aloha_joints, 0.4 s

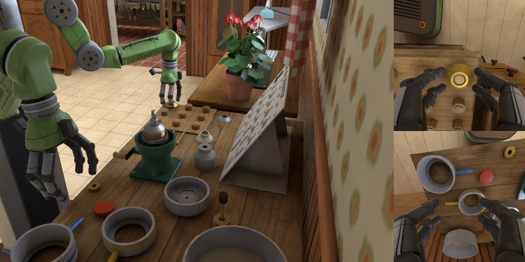R joints 12 24 -27 131 109 164 2, 475 -267 173, 18 1 -98, -6 100 0, 72, tips 18 -44 147, 18 44 147, -18 44 147, -18 -44 147. L joints 51 -12 22 90 44 -125 -88, 293 460 29, 0 0 -100, -15 99 0, 52, tips 19 34 147, 18 -34 146, -18 -34 147, -18 34 147. Torso joints 748. Base. Camera 924 -623 574, -37 79 -48, 90 43 1
[0.890, -0.201, 0.377, 1.574, 0.762, -2.181, -1.543, 0.41, 0.019, 0.034, 0.147, 0.018, -0.034, 0.146, -0.018, -0.034, 0.147, -0.018, 0.034, 0.147, 0.205, 0.410, -0.464, 2.287, 1.900, 2.862, 0.036, 0.57, 0.018, -0.044, 0.147, 0.018, 0.044, 0.147, -0.018, 0.044, 0.147, -0.018, -0.044, 0.147, 0.748, 0.000, 0.000, 0.000]

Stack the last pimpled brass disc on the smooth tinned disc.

[0.896, -0.194, 0.360, 1.565, 0.750, -2.148, -1.568, 0.41, 0.019, 0.034, 0.147, 0.018, -0.034, 0.146, -0.018, -0.034, 0.147, -0.018, 0.034, 0.147, 0.205, 0.410, -0.464, 2.287, 1.901, 2.861, 0.037, 0.57, 0.018, -0.044, 0.147, 0.018, 0.044, 0.147, -0.018, 0.044, 0.147, -0.018, -0.044, 0.147, 0.748, 0.000, 0.000, 0.000]
